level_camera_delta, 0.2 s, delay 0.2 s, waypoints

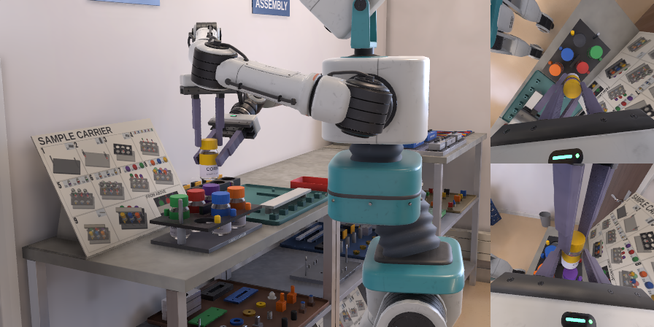R -95 265 1593, -44 50 -74, -86 -1 51, 54. L -94 219 1590, -1 100 0, -95 -1 -31, 42. Base. Camera 446, 0 17 99, 100 2 0

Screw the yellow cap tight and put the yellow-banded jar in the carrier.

R510490520500499500504 L500500496500488500490 B500500500
